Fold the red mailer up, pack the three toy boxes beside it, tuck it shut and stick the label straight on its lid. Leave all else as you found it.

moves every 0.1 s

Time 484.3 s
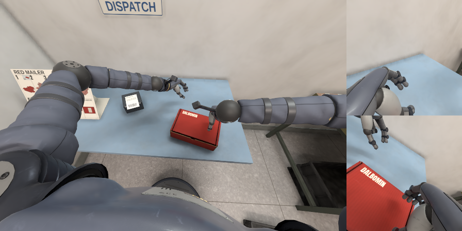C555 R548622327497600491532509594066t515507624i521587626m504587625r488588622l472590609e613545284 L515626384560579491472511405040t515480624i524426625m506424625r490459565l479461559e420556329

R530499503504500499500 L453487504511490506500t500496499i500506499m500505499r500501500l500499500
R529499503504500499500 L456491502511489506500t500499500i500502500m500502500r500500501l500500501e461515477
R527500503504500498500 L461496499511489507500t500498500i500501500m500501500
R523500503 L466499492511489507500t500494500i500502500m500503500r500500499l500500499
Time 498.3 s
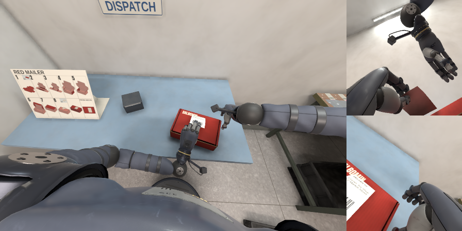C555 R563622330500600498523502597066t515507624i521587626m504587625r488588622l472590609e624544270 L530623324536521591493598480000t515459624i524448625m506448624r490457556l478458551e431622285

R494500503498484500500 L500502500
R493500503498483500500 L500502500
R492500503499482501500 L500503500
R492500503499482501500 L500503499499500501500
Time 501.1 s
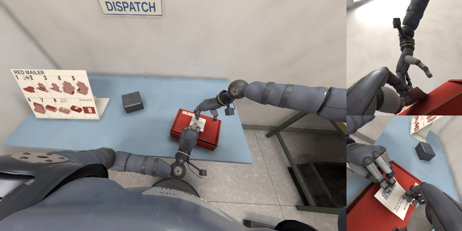C555 R543627335513599489407515533066t515507624i521587626m504587625r488588622l472590609e613547284 L529629323535544583484590460000t514459624i524449625m506448625r490457556l478458551e428622282

R501506499e499499501 L500500500499500500500e500501500
R500506499
R499507499 L500500501
R499508499 L500500502
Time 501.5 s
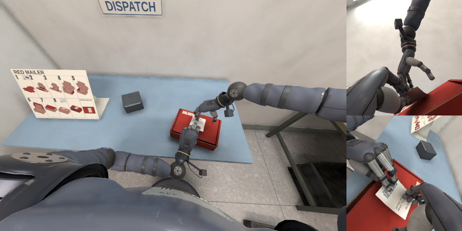C555 R543629335512599489407515534066t515507624i521587626m504587625r488588622l472590609e613547284 L529629323535544583484590459000t514459624i524449625m506448625r490457556l478458551e428622283

R500507499 L501501502499500501500t500489496m499506497
R500506499
R500505499
R500504499 L500499500
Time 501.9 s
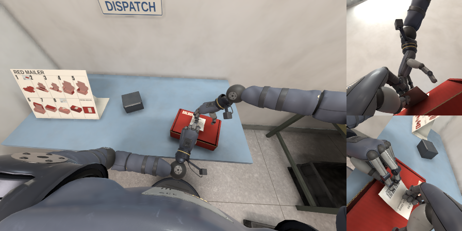C555 R543632335512599489407515534066t515507624i521587625m504587625r488588622l472590609e612548285 L529629323534545582483589458000t514459624i524449625m505448625r490457556l478458551e428622283

R500503500
R500502500
hold
hold
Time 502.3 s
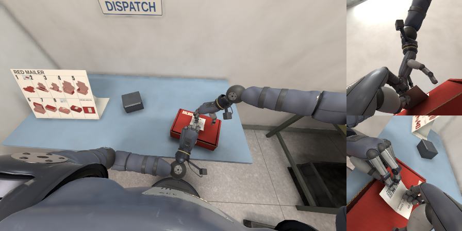C555 R543632335512599489407515534065t515507624i521587625m504587625r488588622l472590609e613549285 L529629324534545582483589458000t514459624i524448625m505448625r490457556l478458551e428622283

hold
R500502499
R500503499
hold
R501503499
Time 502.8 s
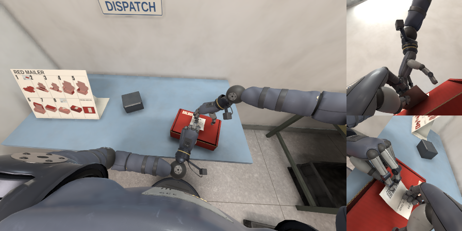C555 R543632335512599490407515534065t515507624i521586625m504587625r488588622l472590609e613549285 L529629324534545582483589458000t514459624i524448625m505448625r490457556l478458551e428622283

hold
Ri500501500
hold
Ri501502500
hold
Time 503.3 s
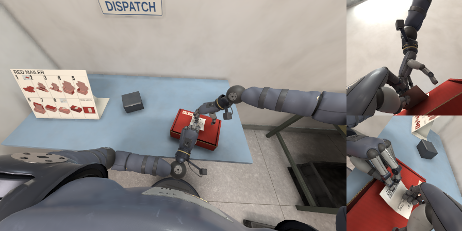C555 R543632335512599490407514534065t515507624i521587625m504587625r488588622l472590609e613549284 L529629324534545582483589458000t514459624i524448625m505448625r490457556l478458551e428622283

hold
R500504499
hold
hold
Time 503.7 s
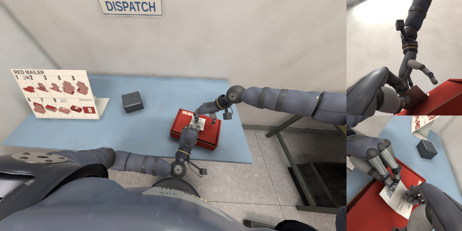C555 R543632335511599490407514534065t515507624i521586625m504587625r488588622l472590609e613549285 L529629324534545582483589458000t514459624i524448625m505448625r490457556l478458551e428622283

Lt501492497i499504498m500504498
Rm499500500 Lt500497499i500501499m500501499
Lt500501500i500499500m500499500
Lt500502500i500498500m500498500
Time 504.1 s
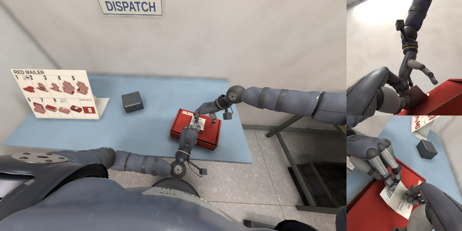C555 R543632335511599490407514534065t515507624i521586625m504587625r488588622l472590609e613549284 L529629324534545582483589458000t514460624i524447625m505447625r490457556l478458551e428622283

Ri500503500 Lt500503500i500497500m500497500
R501503499 Lt500504500i500495500m500495500
Lt500507500i500492500m500493500r500502503l500502504
Lt501507500r500503504l500501503
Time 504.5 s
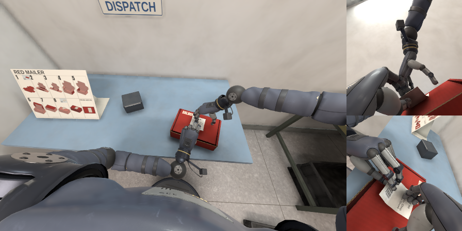C555 R543633335512599490407514534066t515507624i521587625m504587625r488588622l472590609e613549284 L529629324534545582483589458011t514467624i524441625m505441625r490458558l478459553e428622283

Rm500500501 Lt501506500i500496500m501496501r500502507l501502506
Lt501504500l501501504
R501503499 Lt501502500r500500504l500500503
Ri501500500m501501501 L499501499r500500502l500500502
